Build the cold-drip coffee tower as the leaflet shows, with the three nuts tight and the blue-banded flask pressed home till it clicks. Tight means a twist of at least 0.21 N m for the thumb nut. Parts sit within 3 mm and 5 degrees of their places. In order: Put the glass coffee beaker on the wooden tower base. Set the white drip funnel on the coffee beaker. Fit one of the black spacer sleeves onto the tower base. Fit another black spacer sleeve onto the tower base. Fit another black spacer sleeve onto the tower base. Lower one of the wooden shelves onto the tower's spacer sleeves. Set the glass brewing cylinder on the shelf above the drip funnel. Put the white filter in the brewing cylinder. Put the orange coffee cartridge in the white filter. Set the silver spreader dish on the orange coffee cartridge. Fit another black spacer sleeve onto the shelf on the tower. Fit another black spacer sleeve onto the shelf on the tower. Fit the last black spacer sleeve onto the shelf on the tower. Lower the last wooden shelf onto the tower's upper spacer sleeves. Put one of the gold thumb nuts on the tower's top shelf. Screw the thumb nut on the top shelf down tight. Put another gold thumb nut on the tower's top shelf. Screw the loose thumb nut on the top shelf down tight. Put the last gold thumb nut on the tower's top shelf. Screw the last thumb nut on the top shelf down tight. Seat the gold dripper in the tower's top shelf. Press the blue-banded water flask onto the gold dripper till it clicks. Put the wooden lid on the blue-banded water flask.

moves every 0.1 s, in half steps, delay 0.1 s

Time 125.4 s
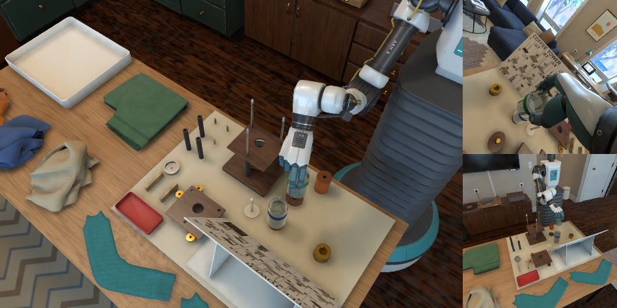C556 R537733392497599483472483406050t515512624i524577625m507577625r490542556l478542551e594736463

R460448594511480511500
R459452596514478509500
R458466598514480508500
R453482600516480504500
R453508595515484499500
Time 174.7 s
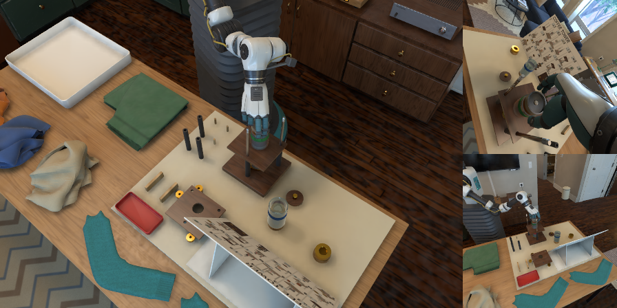C556 R513736438499600500502500400064t515507624i524586625m507586625r490541561l478540556e486727528

R478424513495514482500l501499503
R461434523491520476500r500500502l500500502
R443460528491526476500r500501501
R429486530491530478500r500501501
R415516531491532480500
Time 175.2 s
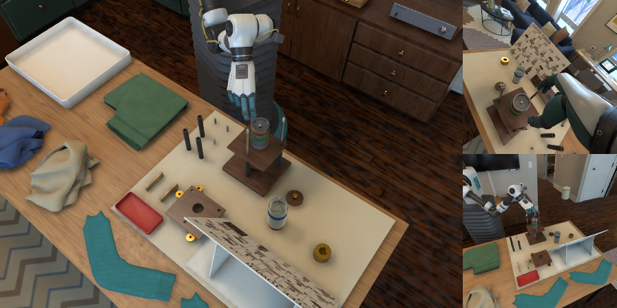C556 R506721442516598492485494401064t515507624i524586625m507586625r490540566l478539560e481728526

R405536533490532484500
R401552537490532488500
R405562541492530492500
R409568545492526494500
R415570547492524492500
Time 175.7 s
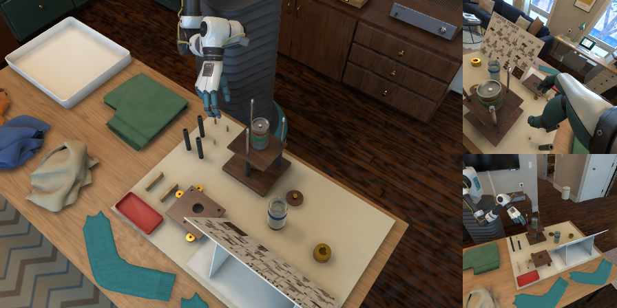C556 R483732451523595477457489410064t515507624i524586625m507586625r490540566l478539560e454741537

R420576552492520490500
R426582556492518488500
R436586560497514482500
R446586560501512478500
R458580555505510476500
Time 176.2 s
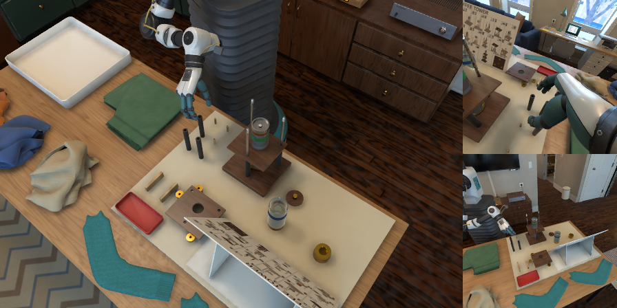C556 R465752466530590468442491419064t515507624i524586625m507586625r490540566l478539560e419741559

R473562543505508478500
R483534524
R490512508502502496500
hold
hold
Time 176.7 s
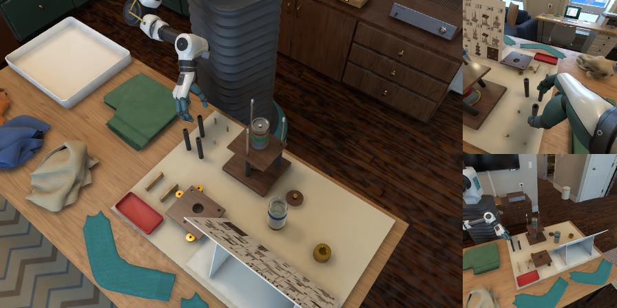C556 R462762473539587469437500422064t515507624i524586625m507586625r490540566l478539560e404733569

hold
R494500502t500497501i499504501m499492498
Rt500491501i496511501m498477487
Rt500485500i494513500m499461466
Rt500484498i494513498m500469459
Ri495509497m501482464
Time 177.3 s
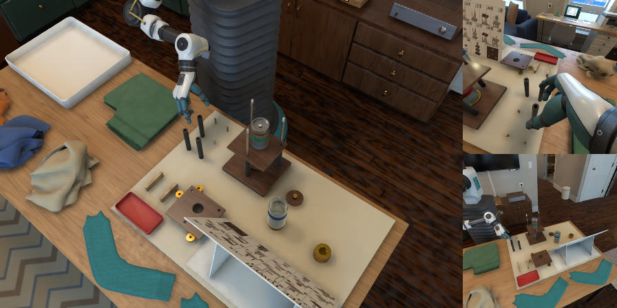C556 R462762473539587469437500422065t515495625i519599626m505553602r490540566l478539560e404733569

Rm501495481
Rm501499492
hold
R494506502t500508501i500492500m500500499
R496520502t500511501i500488500
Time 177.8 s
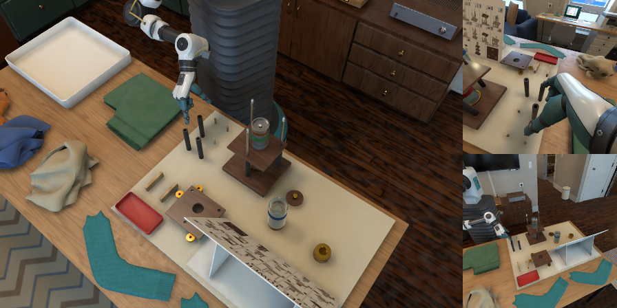C556 R462762473539587469437500422070t515488623i515602625m506544575r490540566l478539560e404733569

R498534502t500515501i500488500
R498544502t500512500i500488500
R496540502t500513500i500486500
R494526502t500513500i500487500
Rt500513500i500490500
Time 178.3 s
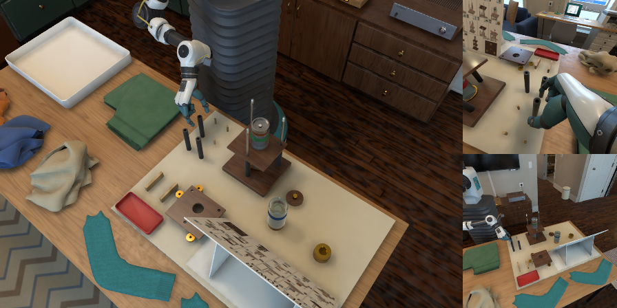C556 R462771473539587469437500422039t515508624i515581625m506544574r490540566l478539560e410739574

Rt500510500i500495500
Rt500502500i500496500
R496500500t500502500i500496500
Rt500503500i500496500
R496502500t500504500i500496500
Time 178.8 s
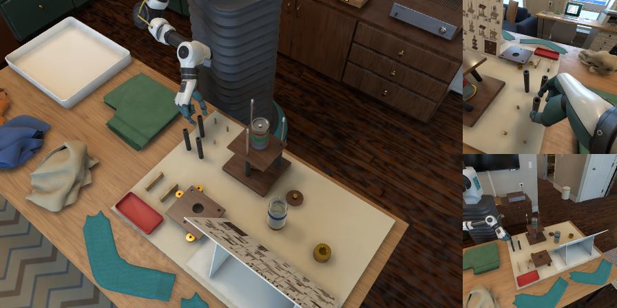C556 R462771473539587469437500422024t515518624i516572625m506544574r490540566l478539560e411740574

Rt500505500i500496500
Rt500505500i500496500
Rt500505500i500496500
Rt500505500i500496500
Rt500505500i500496500
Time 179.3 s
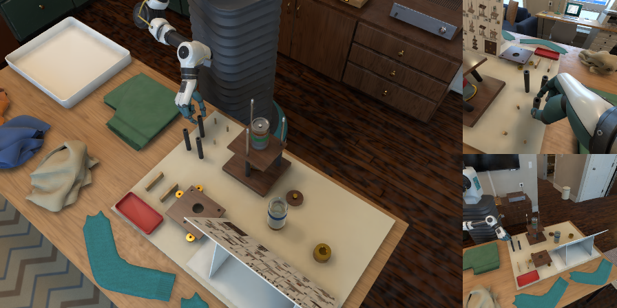C556 R462771473539587469437500422014t515526625i516567625m506544574r490540566l478539560e411740574

Rt500505500i500495500
Rt500505500i500495500
Rt500505500i500495500
Rt499500500
Rt500505498i500494498m500500499r500500499
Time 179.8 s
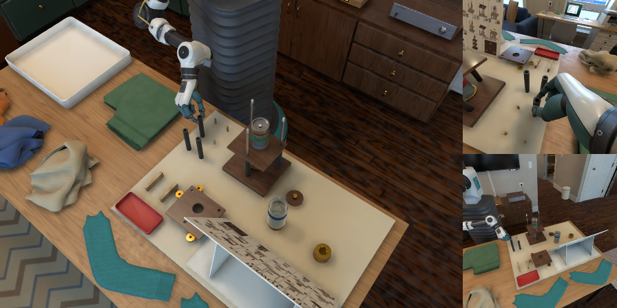C556 R462771473539587469437500422006t515531625i516561626m506544574r490540566l478539560e411740574

Rt501512496i502488496m500500497r500500497l501500497
Rt502519494i503484494
Rm500500497r500500497
Ri502484494m500500497r500500497l501500497
Rt501513496i501487495m500500497
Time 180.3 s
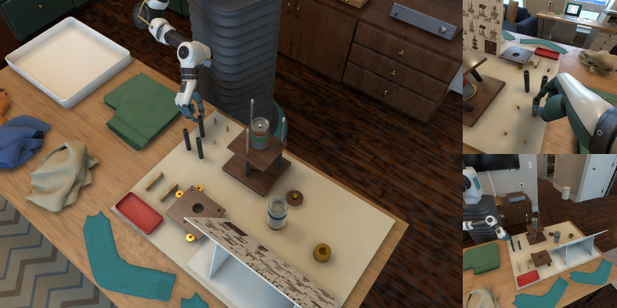C556 R462771473539587469437500422004t515533624i516560625m506544571r490540563l479539557e411740574

Rt501508498i501492498m500500497r500500497
Rt501507498i501493498m500500497r500501497l500500498
Rm500500497l500500498
Rm500500497r500501498l500501498
R496492500m500500497r500501498
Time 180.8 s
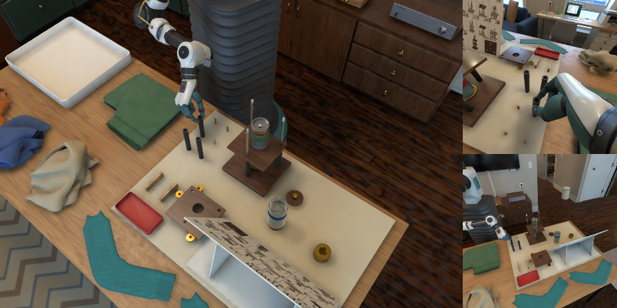C556 R462771473539587469437500422005t515532624i516560626m506544566r490541559l479539553e411740574

R496466502
R498440498
R506432488500498502500m500501499r499501499l500501499
R521432475502494504500
R537432457504490504500
